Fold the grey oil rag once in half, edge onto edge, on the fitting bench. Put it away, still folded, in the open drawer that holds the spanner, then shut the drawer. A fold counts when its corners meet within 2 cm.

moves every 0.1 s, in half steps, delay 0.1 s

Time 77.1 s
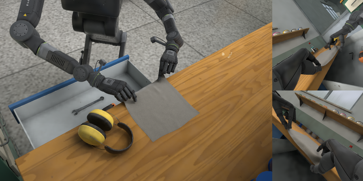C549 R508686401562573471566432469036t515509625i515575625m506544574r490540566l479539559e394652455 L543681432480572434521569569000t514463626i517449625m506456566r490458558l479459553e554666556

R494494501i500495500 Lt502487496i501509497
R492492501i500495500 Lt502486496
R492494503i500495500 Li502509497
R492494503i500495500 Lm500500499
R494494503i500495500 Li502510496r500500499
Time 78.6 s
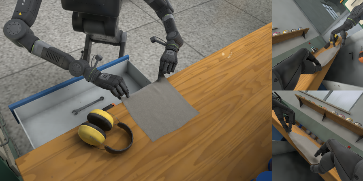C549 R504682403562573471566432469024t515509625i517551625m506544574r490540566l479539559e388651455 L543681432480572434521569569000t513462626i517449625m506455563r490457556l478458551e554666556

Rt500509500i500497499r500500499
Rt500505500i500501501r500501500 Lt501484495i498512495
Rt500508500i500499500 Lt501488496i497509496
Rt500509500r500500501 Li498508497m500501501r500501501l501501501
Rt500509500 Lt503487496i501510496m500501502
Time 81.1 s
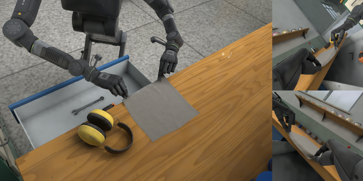C549 R504681403562573471566432469000t515538625i517551625m506544567r490540560l479539554e387651455 L543681432480572434521569569000t513462626i518451625m506455563r489457556l478458551e554666556

Rm500500497
Rl500501499
Rm500501498r499501499l500501499
hold
Rr500501499l500501499
Rr500501499
hold
Rr500501499
hold
R498498500 L498498498
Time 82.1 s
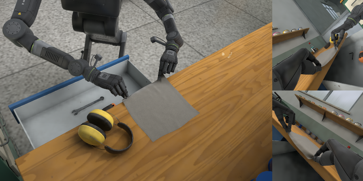C549 R504681403562573471566432469000t515538625i517551625m506545563r490542556l478542551e387651455 L543681432480572434521569569000t513462626i518451625m506455563r489457556l478458551e554666556

R501482496 L503482492
R503462490 L508462487
R508444489 L513442480
R512434489 L518434474t503485495i501510496e556466475
R513426494e507456481 L522426471t502488497i500507498l500501501
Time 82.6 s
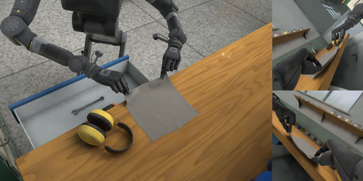C549 R505675402562573471566432469000t515538625i517551625m506545563r490543556l478542551e387647453 L545675430480572434521569569000t513462626i518451625m506455563r489457556l478458551e560663554

R514420500e506458483 L529420468m500501502r500501501l501501502
R515420506 L533418464m500501503r500501502
R517416510 L538416461
R517416510 L540416459498500500500m500500502r500500502l500500501
R519416511498502498500 L538416457498504500500
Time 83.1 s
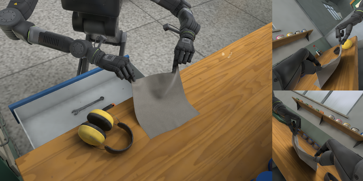C549 R509653403562573471566432469000t515538625i517551625m506545563r490543556l478542551e389635448 L554653420479572434521569569000t512462626i517450625m506456566r490458558l478459553e574655544

R519420511497506495500 L535418454498510500500
R519424511497508494500 L533422452498514500500
R521424509497510492500 L532424446498518500500r500501500
R522428505495512491500 L528428445498522500500
R522432505493514491500e537504497 L526430443496526501500t503487496i501508497
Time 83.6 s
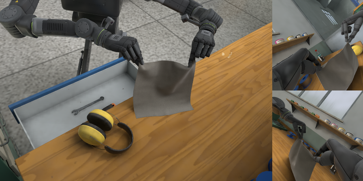C549 R515633405563570466561428467000t514538625i517551625m506545563r490543556l478542551e393631447 L563633407472571436529570565000t512462626i517450625m506456566r490458559l478459553e584648526

R522432505493514489500e535488495 L526430445496526501500t503486496i501509497e528444415
R519440507495512489500e531478494 L521438452498522502500t503485495i501510496m500500499r500499499
R515452506495510491500e523474495 L515450464498518500500t504483495i502511496m500500498r500499498l501500499
R507472505 L509470479498510500500t504482495i503513495m500500497l501499498
Lt504481494i503515494m500499498r500499498l500499498
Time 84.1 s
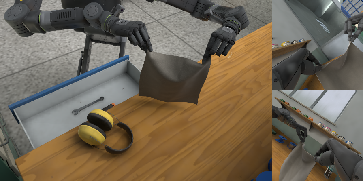C549 R520619405564563456552422464000t514538625i517551625m506545563r490543556l478542551e400628446 L568619395459570441540572557000t512462626i517450625m506456565r490458558l478459553e591634506

Lt503483495i501512495m500499498r500499498
Lt501487496i498509496
Lt501489497i498508497m500500501r500500501l501501501
Lm500501502r500501502
Li500509497m500501503l501501502
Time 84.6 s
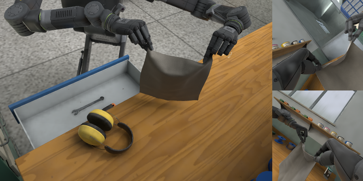C549 R521618406564563456552422465000t514539625i517551625m506545563r490543556l478542551e401627445 L568618395458569441540572557000t513461626i518449626m506455563r490457556l478458551e591633505

L497498504500502500500
R497498504 Lm500500502r500500501
Ll500500501
hold
hold
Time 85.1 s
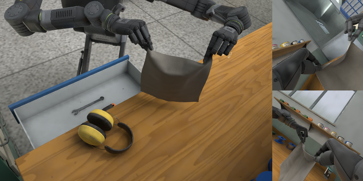C549 R521618406564563456552422465000t514538625i517551625m506545563r490543556l478542551e401627446 L568618395458569442541572556000t512461626i517449625m506456567r490458559l479459553e591633505

hold
hold
hold
hold
hold
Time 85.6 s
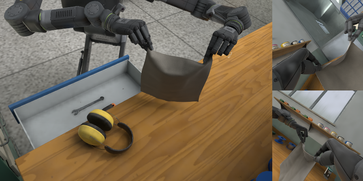C549 R521619406564563456552422465000t514539625i517551625m506545563r490543556l478542551e401627446 L568618395458569442541572556000t512461626i517449625m506456567r490458559l478459554e591633505

hold
hold
hold
hold
hold
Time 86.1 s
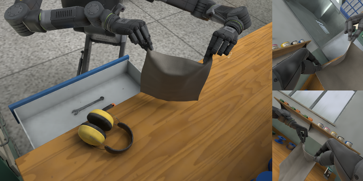C549 R521618406564563456552422465000t514539625i517551625m506545563r490543556l478542551e401627446 L568618395458569442541572556000t512461626i517449625m506456567r490458559l478459554e591633505

hold
hold
hold
hold
hold
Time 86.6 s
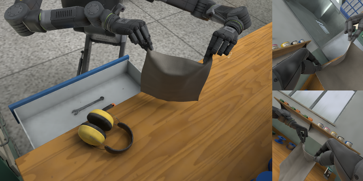C549 R521618406564563456552422465000t514539625i517551625m506545563r490543556l478542551e401627446 L568618395458569442541572556000t512461626i517449625m506456567r490458559l478459554e591633505

hold
R496512497 L500514498
R497528495500502500500e511540510 L503532494
R495540491e514564516 L505544491
R497540490e516566518 L506546489
R494542483e512554518 L502548482
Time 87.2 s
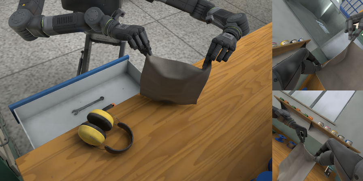C549 R520623405564563456552422464000t514539625i517551625m506545563r490543556l478542551e402634447 L569624394458569442541572556000t512461626i517449625m506456567r490458559l478459554e591635505

R491544477e506540515 L497546475
R490544468e503526510 L492544469
R489546464e501518506 L491546464
R489544462e501512504 L489544462
R487546462e501510504 L489544462e487526466
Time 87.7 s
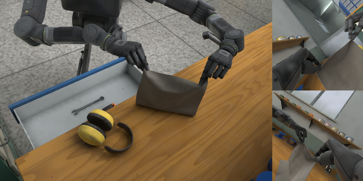C549 R519635398564563456552422464000t514539625i517551625m506545563r490543556l478542551e402644450 L569637387458569442541572556000t512461626i517449625m506456567r490458559l478459554e590636501

R489546462e503508505 L489542462e481536463
R489546464e508506503 L489544464
R489544464e510504503 L489544464
R489544464e512502502 L489544464
R489544464e514504502 L489544464
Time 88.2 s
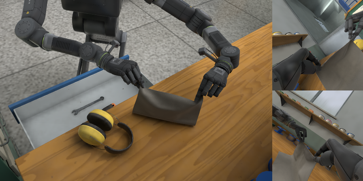C549 R516649387564563456552422464000t514539625i517551625m506545563r490543556l478542551e403646451 L566650376458569442541572556000t512461626i517449625m506456567r490458559l478459554e586642492

R491542464e518504500 L491544464
R492538469e520500501 L492538469
R493530475e518498500 L491530475
R494514487e512496500 L494516487
R494504497e506498499
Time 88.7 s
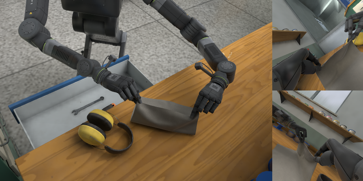C549 R515658379564563456552422464000t514539625i517551625m506545563r490543556l478542551e406646452 L565660368458569442541572556000t512461626i517449625m506456567r490458559l478459554e579649482

Re504498501
hold
hold
hold
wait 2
R499496504 L499494504
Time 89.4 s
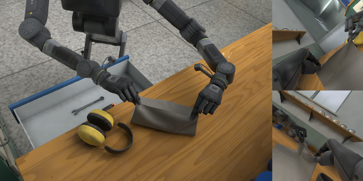C549 R514659378564563456552422464000t514539625i517551625m506545563r490543556l478542551e406646452 L564661367458569442541572556000t512461626i517449625m506456567r490458559l478459554e579649482

hold
R499496504
hold
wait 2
R503506521 L502502518
R507514537502500502500 L507506537502500498500
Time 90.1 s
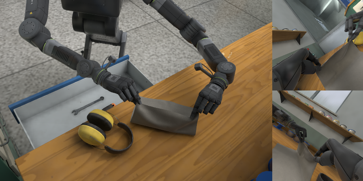C549 R514659378564563456552422464000t514539625i517551625m506545563r490543556l478542551e406646452 L565660367458569442541572556000t512461626i517449625m506456567r490458559l478459554e579649482

R509520550 L511512550
R509522554501500504500 L511516554502500498500
R509528552503500505500 L507526551502500498500
R508530547505500507500 L508528547505500497500
R508532544505500507500 L508530544505500497500e509500538
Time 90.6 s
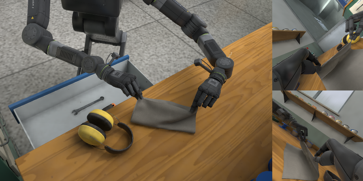C549 R517665389562565457554424463000t514538625i517551625m506545563r490543556l478542551e405656457 L567665378459571443541570558000t512461626i517449625m506456567r490458559l478459554e582650493

R508534542505498507500 L507532539505500497500
R507534537503498505500 L505534535505500497500
R504532529503500505500 L504532529505502497500
R503530523503500505500 L503530523
R504524517503500505500 L502526518504500499500
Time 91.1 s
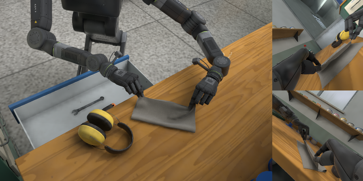C549 R519674399559570460558429460000t514538625i517551625m506545563r490543556l478542551e407664463 L569674388461574445543567560000t512461626i517449625m506456567r490458559l478459554e584651501

R501514510 L501516510
hold
L498498502
R498498500
hold
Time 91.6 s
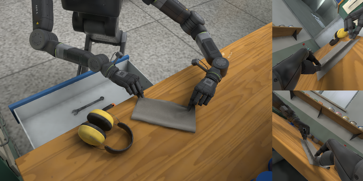C549 R520678401557572461559431459000t514538625i517551625m506545563r490543556l478542551e407666465 L570678390462575447544566561000t512461626i517449625m506456567r490458559l478459554e583652503

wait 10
Rt502515495 L498496500i501508497r500501500
R500496500t501505498i500498499m500499503r500499502l500499501 L496494497t503498499i500499500m500501502r500501502l501500501
R502494498t501489499i499517502m500498507r500499503l501499503 L496494497t503513499i499483501m500501505r500502503l500500502
R502492498t500478499i498525500m500499507r500499506l501498507 L494494497t503519499i498475501m500501507r500502504l501502504
R502494498t501477499i499524500m500500506r500499505l500499505 L494494497t502522498i498475499r500502504
R500494500t500486500m500501504l500499503 L496492499t500514499r500500502l501501503
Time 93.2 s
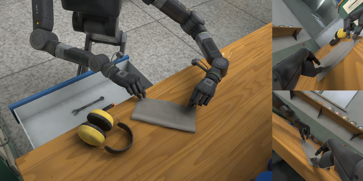C549 R520677401557572461559431459008t515530625i516563627m506543569r490541559l479540554e408666464 L570677389462575447544566561009t515470625i516437627m506457572r490460562l478460556e583652502

R489492509i500505499m500500502r500500502l500500502 L505490511t500506499i500494499r500500502l500500502
R478488515t500498500m500500503r500500502 L513488522
R471478520l500500502e476514511 L516478528r500499502e511484524
R471466518r500500502e475506505 L515466526r500499501e513478522
R480456515e481490491 L509456519e512476516
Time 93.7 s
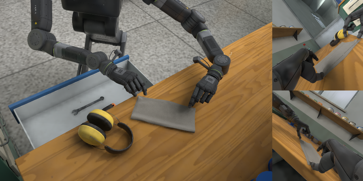C549 R517675403557572461559431459029t515516624i515577625m506544574r490541564l478539558e405667465 L572675392462576447544566562030t515484624i515422625m506457574r490460566l479461559e584650505

R489454507r500500502l501500501e487478480 L505454511e511478510
R495468503e494482483 L501468504
R498488500500500500500e499492494 L500488500
R498498500
hold
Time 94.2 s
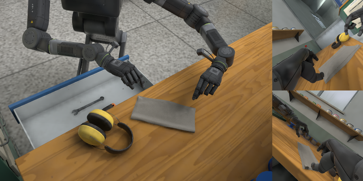C549 R514667405557572461559431459029t515516624i515577625m506544574r490541566l479539560e401665463 L574667395462576447544566562030t515484624i515422625m506457574r490460566l479461559e587646508

hold
hold
hold
R498498500
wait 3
R512500487498496500500e510478483 L490500486496502501500
R528502472498492498500e521454466 L480502471494504503500
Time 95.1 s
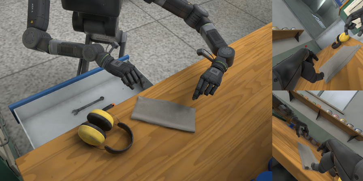C549 R514667405557572461559430459029t515516624i515577625m506544574r490541566l479539560e401664463 L573667395462575447544566561030t515484624i515422625m506457574r490460566l479461559e587646508

R544506456499488496500e538434455 L470504454491504505500
R551510448499486496500e552426457 L465508447491506507500
R545516454498488498500e559432466 L468516453491506507500
R535522462498490498500e558444478 L473522462493504505500
R517526480 L482526481
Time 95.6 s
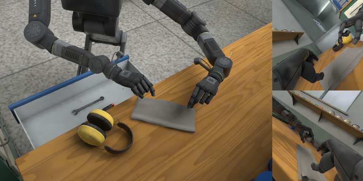C549 R525670394562570465561429466029t515516624i515577625m506544574r490541566l479539560e410649454 L567669384456570444543572555030t515484624i515422625m506457574r490460566l479461559e582651497

R505524493 L491526495498500502500
R498522502 L497524504
R497520504 L497520506
R492514503 L493510521500498498500
R485504504500502500500 L489504539500494498500
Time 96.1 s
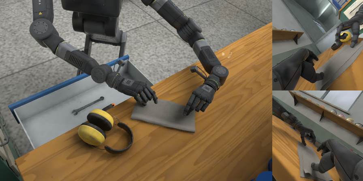C549 R528676391564569467561428468029t515516624i515577625m506544574r490541566l479539560e416647453 L565676381454568443542573553030t515484624i515422625m506457574r490460566l479461559e579657493

R479500503500504502500 L484500554502492498500
R477500503 L480498560502494498500t500502501e513494570
R477500503500502502500 L476498559502494498500e509492570
R477500503502504500500t499496501 L472498555502494500500e503496567
R477498505 L471500553502494500500t501503500e500500563
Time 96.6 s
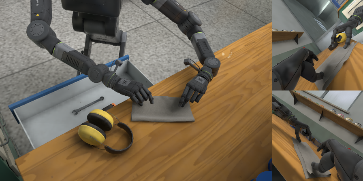C549 R524677392562570465562429467026t516519624i515577625m506544574r490541566l479539560e411650454 L561677394459570441541572556028t515482624i515422625m506457574r490460566l479461559e581656509

R475500505500502502500t499495501 L467500552502494500500e498498562
R477500505500502502500 L465498552500494498500
R477500505t499494500 L463498551500494498500t501504500
R477500507502502500500 L461500549502494500500
R475500505502504502500t500493500 L460500545502494500500
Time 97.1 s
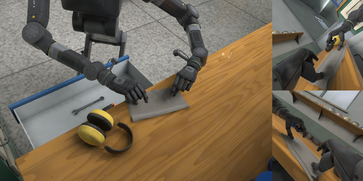C549 R518677393561571465561429465027t515519625i515577625m506544574r490541566l479539560e405653455 L553677407463571440538571560029t515483624i515422625m506457574r490460566l479461559e581655525

R477502505 L456500542502496500500t501504501
R477502505t500494500 L456498542502496498500e496484542
R479502505500502500500 L458500539502496500500e497482538
R481502504t499493500 L463500531500496500500
R488502502 L477502517500498500500
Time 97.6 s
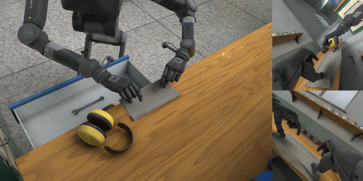C549 R513677395560572464561430463028t515517624i515577625m506544574r490541566l479539560e400656457 L543677418466572439535570562029t515484625i515422625m506457574r490460566l479461559e579651537

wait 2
Rt499493500 L498500498
hold
Rt499493501
Lt501505499
hold
R496504501
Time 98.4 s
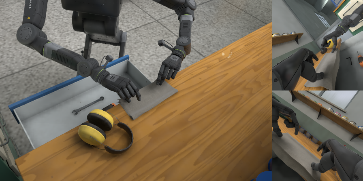C549 R512677395560572464561430463029t515517625i515577625m506544574r490541566l479539560e399657458 L541677420467572439535570563029t515484624i515422625m506457574r490460566l479461559e579650539

R494504503 Lt500504500
R493504505
R494504503t500492500
Rt500491500
Lt499504501
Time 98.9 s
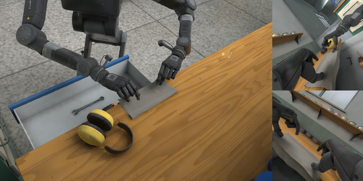C549 R511677396560571463561430463028t515517625i515577625m506544574r490541566l479539560e398658458 L541677420466572439535570563030t516484624i515422625m506457574r490460566l479461559e579650539

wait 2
Lt499504501
R498492498t500484499i500506500 L496488497t499511500i500494500
R503470496t500480499i500509500 L495468495t499515500i500492500
R491458509t500480498 L500456512t499514499
R469464532500500500500t500491499 L512462548t500503500
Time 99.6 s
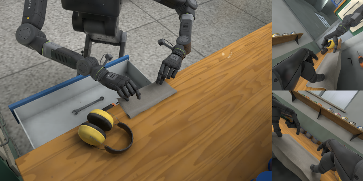C549 R511676396559572463561430463036t515511624i515580625m506544574r490541566l479539560e398657458 L540675420466572439535570563036t515489625i515419625m506457574r490460566l479461559e580648539

R448490553t500505500 L524486574t501497500e448518584
R442518559t500510501 L529516581t501495500e426542585
R455546546t500509501 L524544562e419564558
R477566521 L514566528t500498500e434566523
R498570498 L500572498
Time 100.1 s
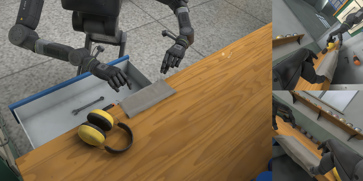C549 R500675407559572463561430462045t515505624i515586625m506544574r490541566l479539560e386664465 L546674436467572438535570563043t515494624i515414625m506457574r490460566l479461559e568653555

R511560481 L491564481
R518540472 L481542473
R522520469 L474520470
R523504467 L470504468
R523498467 L472498470
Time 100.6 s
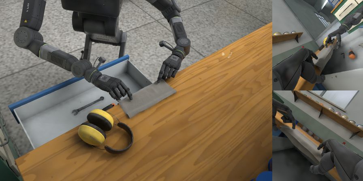C549 R503688403559572463561430462043t515507624i515586625m506544574r490541566l479539560e391666466 L544687432466571439534570563042t515493624i515414625m506457574r490460566l479461559e563663551

R516498474 L479496477
L487496488
hold
L498498500
R498498500
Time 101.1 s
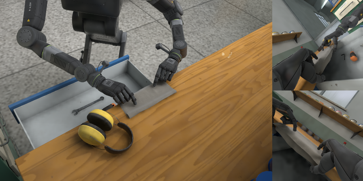C549 R507688398559572464561431462043t515507624i515586625m506544574r490541566l479539560e396663462 L539687427466572439535570563042t515493624i515414625m506457574r490460566l479461559e565663547

hold
hold
L498498498
R498500498 L499500496
Le508496497
hold
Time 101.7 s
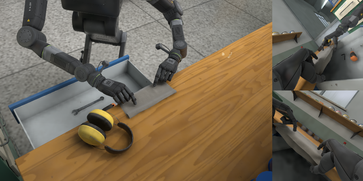C549 R507688398559572463561430462043t515507624i515586625m506544574r490541566l479539560e396663462 L540687427466572439535570563042t515493624i515414625m506457574r490460566l479461559e565663546

R500498500
hold
hold
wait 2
R496498499t500503500i500495500 L500496500t500497500i500505500
R496494499t500504500i500494500 L502494500t500496500i500506500
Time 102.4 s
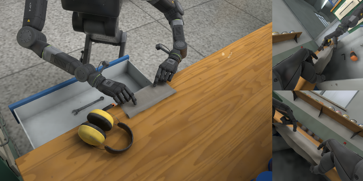C549 R507688398559572463561430462043t515507624i515586625m506544574r490541566l479539560e396663462 L540687427466572439535570563042t515493624i515415625m506457574r490460566l479461559e566663546

R494492501t500504500i500494500 L502492502t500496500
R494492501t500504500i500495500 L499492504t500501500i500505500
R494494501t500504500i500495500 L499492504t499502500i500505500
R495492503t500504500i500495500 L499494504i500505500
R495492503t500504500i500496500 L501494504i500505500
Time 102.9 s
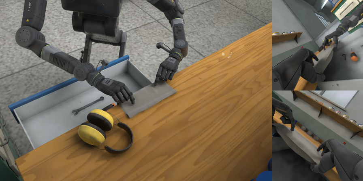C549 R506686398559572463561430462033t515513624i515577625m506544574r490541566l479539560e395663462 L540686427466572439535570563037t515491624i515423625m506457574r490460566l479461559e566662547

R494492503t500504500i500495500 L501492504i500505500
R492494501t500504500i500496500 L499492504
R494494501t500504500i500496500 L499492504i499504500
R494494503t500504500i500496500 L499492504i499504500
R494492503t500504500i500496500 L499492504i500505500
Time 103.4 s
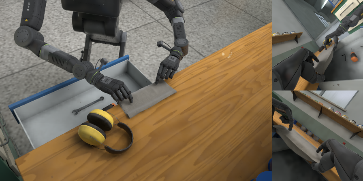C549 R505685399559572463561430462025t515518624i515571625m506544574r490541566l479539560e393663462 L541685429466572439535570563034t515492624i515429625m506457574r490460566l479461559e566661548

R494492503t500504500i500496500 L499494504i500505500
R494492503t500504500i500496500 L501494504i500505500
R494494503t500505500i500496500 L501492504i500505500
R494494501t500505500i500496500 L499492504i500505500
R494494501t500505500i500496500 L499492504i500505500
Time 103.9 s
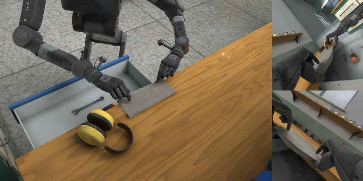C549 R504683400559572463561430462015t515525624i516565625m506544574r490541566l479539560e391663462 L541683430466572439535570563031t515492624i515437626m506457574r490460566l479461559e566660549

R494492503t500505500i500495500 L499494504i500505500
R494492503t500505500i500495500 L499494504i501506500
R494492503t499505500i500495500 L499492506i501506500
R494494503t500504500i501495500 L499492506i501506500
R494494503t500505500i501495500 L499494504t500497500i500505500
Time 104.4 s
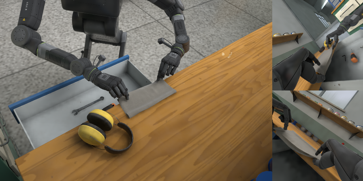C549 R503682401559572463561431462004t515532624i516558626m506544574r490541566l479539560e390663462 L542682431466572439535570563027t515492624i516445626m506457574r490460566l479461559e566659551

Rt500505500i501495500 L500496502t501491500i501505498m500500499r500500499
R496498499t500505500i501495500 Lt500495500i500503499m500499500r499500500
Rt500505500i501495499 Lt500492500i500501500r499500500
Rt500505500i501494499 Lt500492500i500500501m500500501r500500501
Rt500506499 Lt500492500
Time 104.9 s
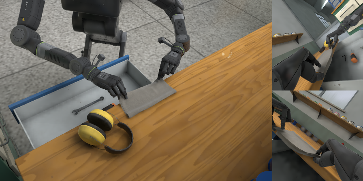C549 R502681401559572463561430462000t515537625i517553626m506544574r490541566l479539560e389663463 L542681432466572439535570563015t515484625i517452625m506456574r489460566l479461559e566659552

Rt500508499i500494498 Lt500492500
Rt500506498i500496499 Lt500492500
Rt501511496i501492497m500500498r500500499l500500499 Lt500492500
Rt501515495i502487496m500500497r500500497l500500497 Lt500492500
Rt501516495i502485495m500500497 Lt500493500
